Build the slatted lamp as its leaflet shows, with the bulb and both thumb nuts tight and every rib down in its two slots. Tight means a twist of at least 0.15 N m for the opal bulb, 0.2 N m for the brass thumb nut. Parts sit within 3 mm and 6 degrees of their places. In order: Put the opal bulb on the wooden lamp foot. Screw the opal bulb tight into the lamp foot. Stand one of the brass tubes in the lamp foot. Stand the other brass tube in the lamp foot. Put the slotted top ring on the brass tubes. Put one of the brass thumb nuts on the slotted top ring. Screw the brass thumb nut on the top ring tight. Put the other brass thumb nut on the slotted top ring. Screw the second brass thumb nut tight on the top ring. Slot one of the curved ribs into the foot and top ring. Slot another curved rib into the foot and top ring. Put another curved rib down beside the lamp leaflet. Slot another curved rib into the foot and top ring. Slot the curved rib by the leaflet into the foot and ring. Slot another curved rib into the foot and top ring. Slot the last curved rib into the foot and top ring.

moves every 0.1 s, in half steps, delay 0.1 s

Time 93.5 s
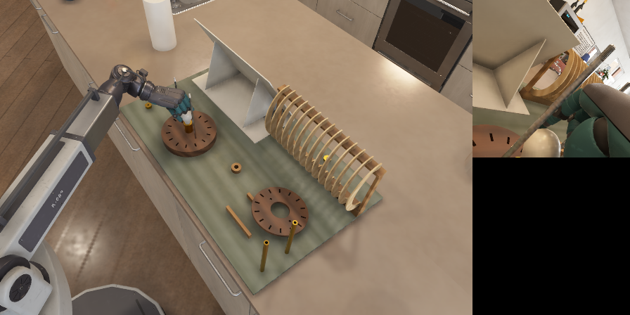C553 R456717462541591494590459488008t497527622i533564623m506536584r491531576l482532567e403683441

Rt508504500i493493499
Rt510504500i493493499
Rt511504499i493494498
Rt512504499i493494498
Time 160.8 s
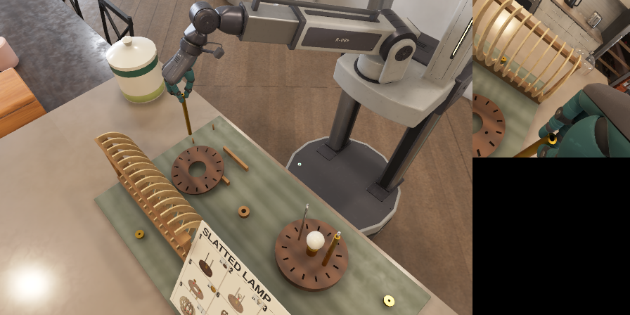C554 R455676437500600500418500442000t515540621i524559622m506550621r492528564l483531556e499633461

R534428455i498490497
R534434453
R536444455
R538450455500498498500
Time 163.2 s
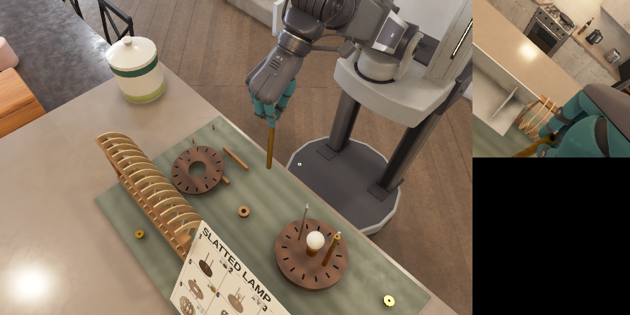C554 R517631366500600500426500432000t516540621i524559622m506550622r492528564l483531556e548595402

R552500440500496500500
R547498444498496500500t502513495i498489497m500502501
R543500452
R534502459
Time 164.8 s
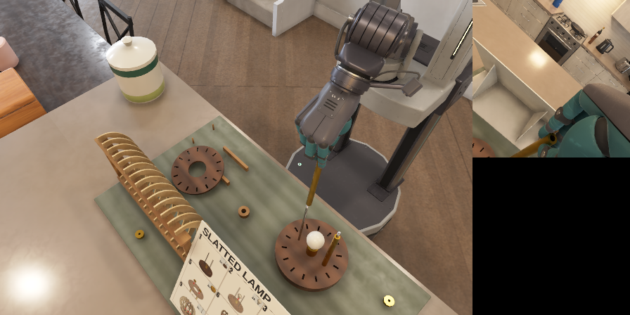C554 R535632345501600500429500429000t515540621i524559622m506551622r492528564l483531556e561596386

hold
R494498503
hold
hold
hold
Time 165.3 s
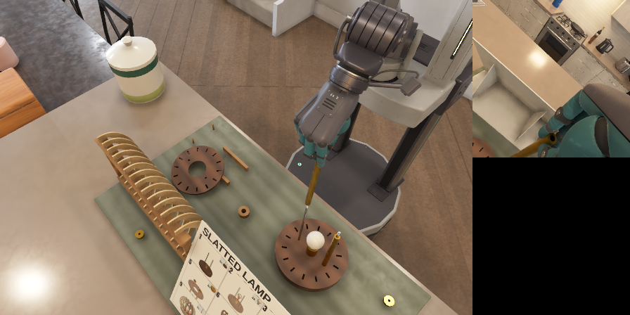C554 R534632346501600500429500429000t515540621i524559622m506551622r492528564l483531556e560596386

R498508504
R497516506
R497512506
Rt504512495m500501500
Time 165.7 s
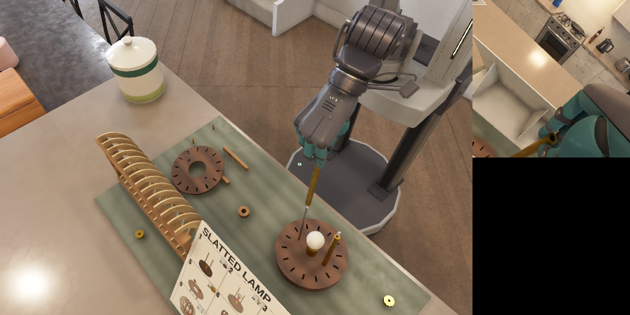C554 R535634346501600500429500429000t515540621i524559622m506551622r492528564l483531556e561598387

hold
hold
R496502502
R498506500
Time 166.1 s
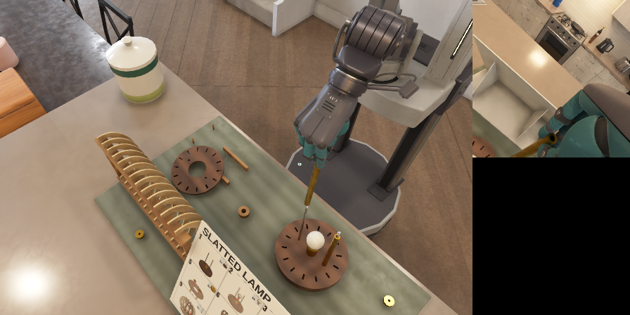C554 R535634346501600500429500429000t515540621i524559622m506551622r492528564l483531556e561598387

R498508500
R496508500
R496498502
hold
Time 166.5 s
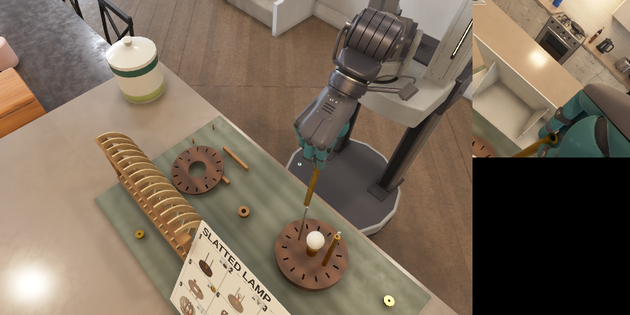C554 R535634346501600500429500429000t515540621i524559622m506551622r492528564l483531556e561598387

hold
hold
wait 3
R498498500
R500496498
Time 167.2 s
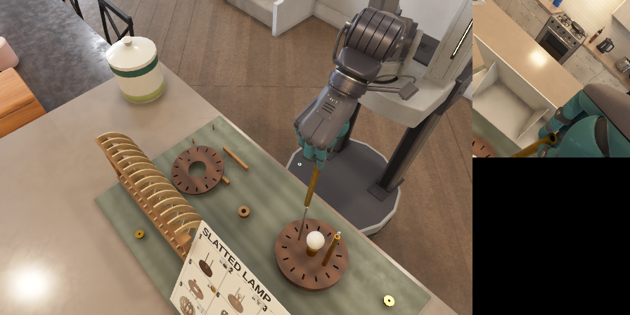C554 R535635346501600500429500429000t515540621i524559622m506551622r492528564l483531556e561598387

R500498500
hold
R496502502
R496502502
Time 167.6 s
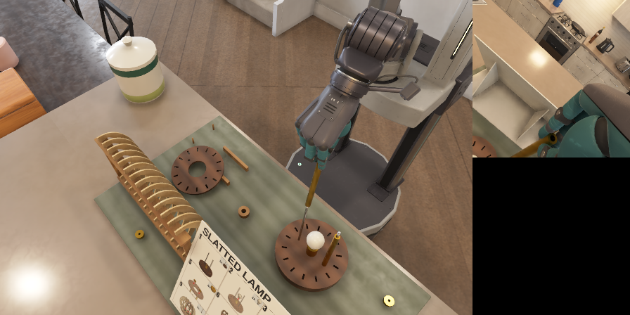C554 R535635346501600500429500429000t515540621i524559622m506551622r492528564l483531556e561598387

R498504502
R498506502
R496508502
R496510502
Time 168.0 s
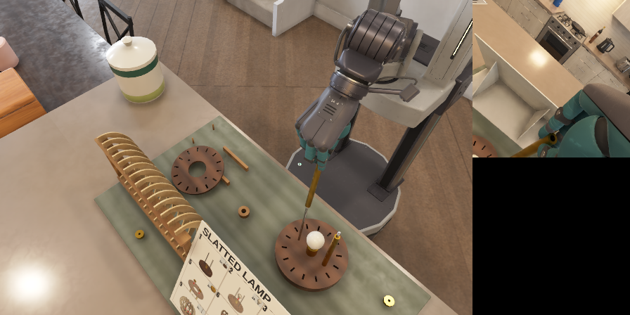C554 R535636346501600500429500429000t515540621i524559622m506551622r492528564l483531556e561599387

R496510502
R496508500
hold
hold
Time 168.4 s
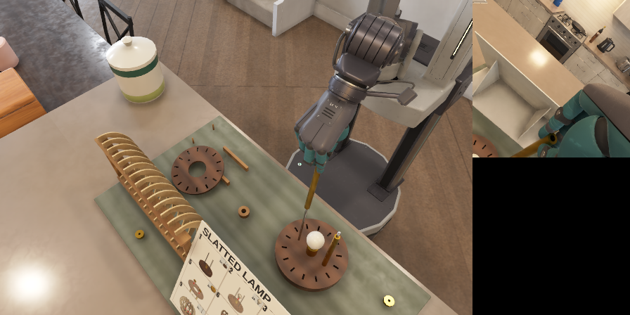C554 R535638346501600500429500429000t515540621i524559622m506551622r492528564l483531556e561601387

R498500502
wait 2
R494504499
R494510499502500498500
R494514499
R496520500
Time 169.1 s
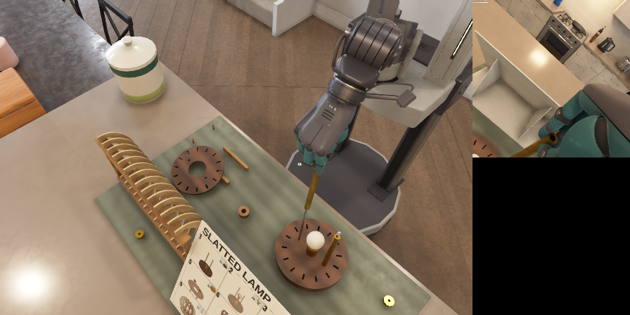C554 R535639346501600500429501429000t516540621i524559622m506551621r492528564l483531556e561602386

R496532500
R496544500
R496558502
R496566502
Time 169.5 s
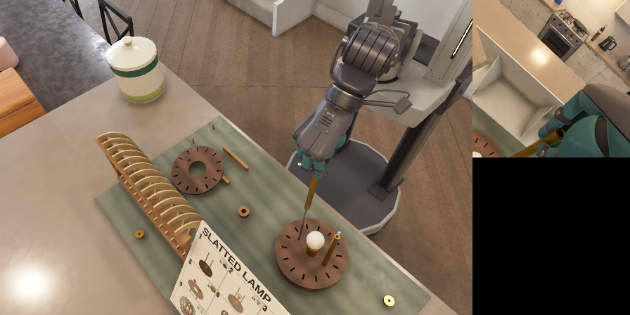C554 R535645346501600500429501429000t517540621i524559622m506550621r492528564l483531556e561608387

R496568502
R496570500
R496570500
R496572500t500513494i498493498m500497498
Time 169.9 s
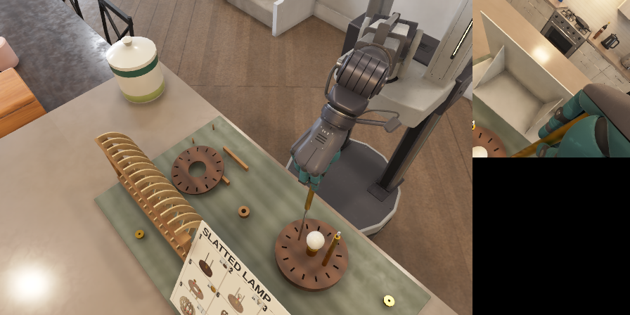C554 R534657346501600501429501429000t517538622i524556621m505548620r492528564l483531556e561618388

R497580494
R497590492
R493506489500500500500
hold
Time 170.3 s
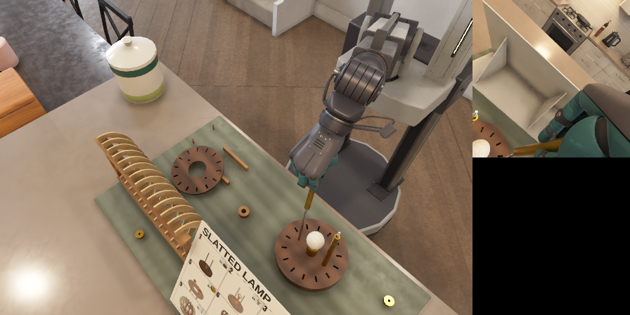C554 R534659347501600502429502429002t516533623i523553621m506546618r492528564l483531556e560620387

hold
R502508500
hold
R498506498
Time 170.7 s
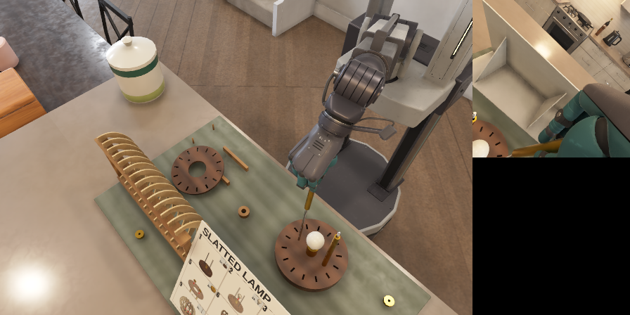C554 R534659347501600503429503429002t516532623i522553621m506547619r492528564l483531556e561619387

R498506500
R498504500
R498502500
R498500500
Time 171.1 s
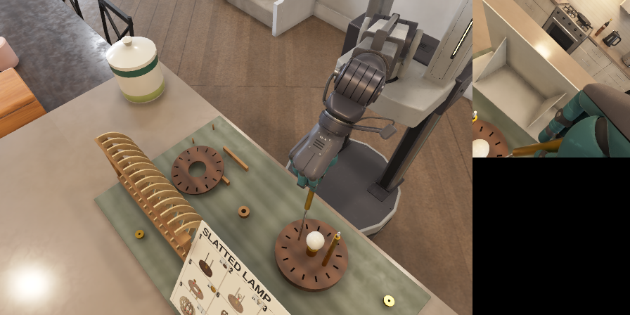C554 R534659347501600503429502429002t516533623i523554621m506547619r492528564l483531556e561619388

hold
R498500498498500500500
R496500496500500498500
R495498493504500496500m500498500
R493498491506500497500
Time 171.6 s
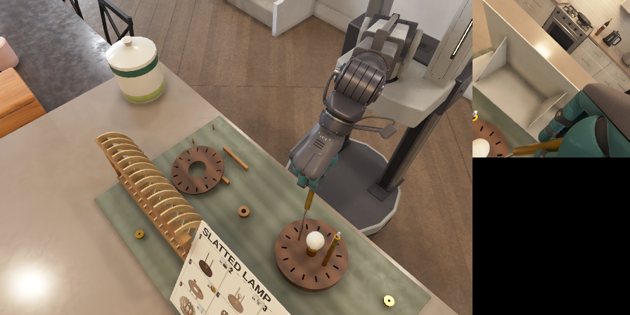C554 R534659347502600504429504429002t516534623i523554621m506548619r492528564l483531556e560618386

R493498491506500497500t501518494i499496499m500497499
R495496491506500497500
R493496491506500497500
R493496491507500495500
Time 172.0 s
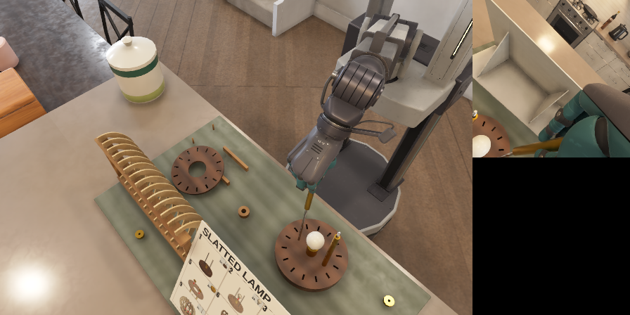C554 R534659345504599510429510430002t516534623i523555621m506547620r492528564l483531556e558616382

R495498491504500496500
R497498494504500496500
hold
R496498498
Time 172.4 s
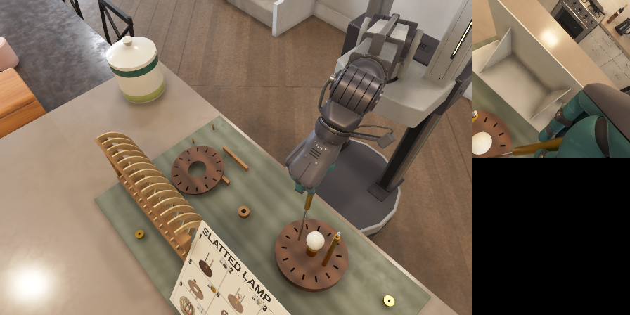C554 R533658344507599515430515431002t516534623i523555621m506548620r492528564l483531556e557615379

Ri499495498m499496497
hold
hold
hold
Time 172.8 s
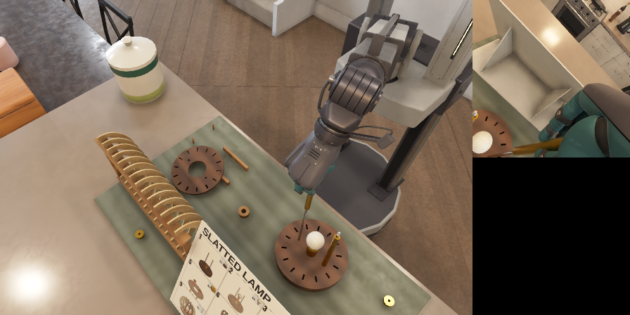C554 R533658344507599515430516430001t516534623i522555621m505547619r492528564l483531556e557615379

R498498502
R498498504
hold
R496498502
Rt501516494i499493498m500498499
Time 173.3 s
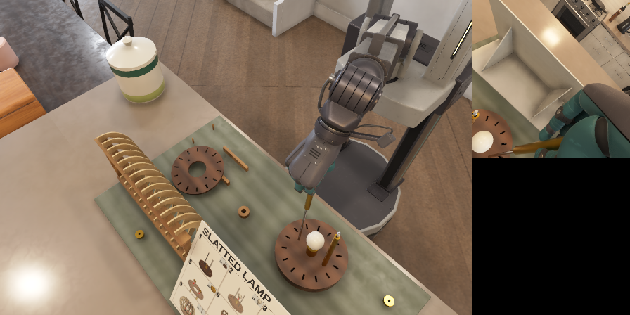C554 R533658345507599514430516430001t516535623i523556621m505546619r492528564l483531556e557615379

hold
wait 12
R498500502
R498502502
R498506500
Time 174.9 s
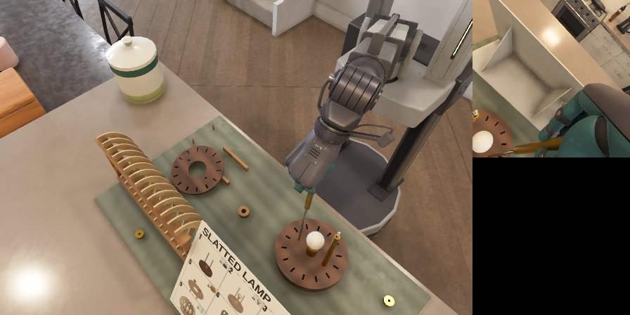C554 R533658345507599514430515430001t516535623i523556621m505547619r492528564l483531556e557615380

R496508500
R496508500
R496500500
hold
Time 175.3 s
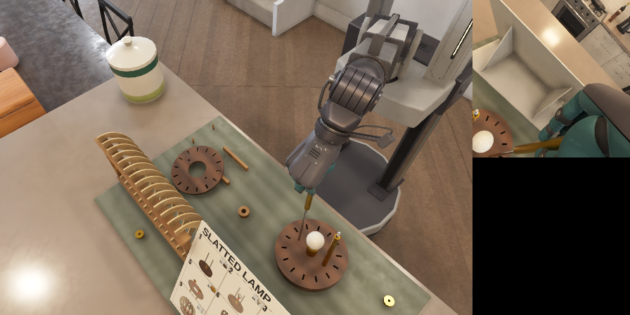C554 R534659345507599514430515430001t516535623i523556621m505547619r492528564l483531556e557616379

Rt501515494i499492497
hold
hold
hold
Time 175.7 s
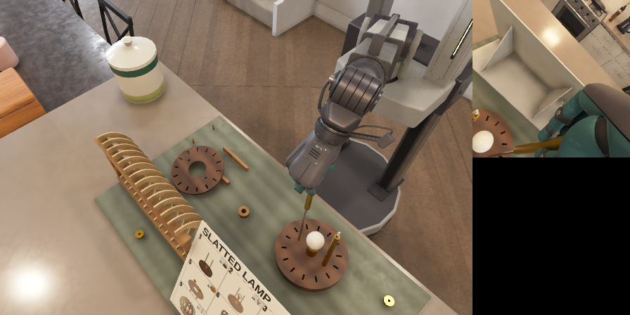C554 R534659345507599514430515430000t516535623i524555621m505546619r492528564l483531556e557616379

R496498502502500500500
R496496500504500500500
hold
R498498502502500500500
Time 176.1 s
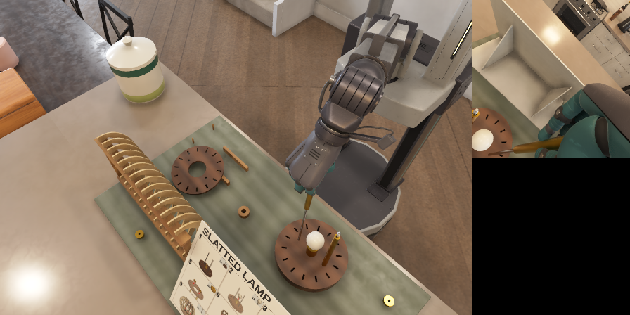C554 R533658345507598517430517431000t516536623i524555621m505547619r492528564l483531556e557615378

hold
Rt502514495i498491497m500497498
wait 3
R496500500
R496504500
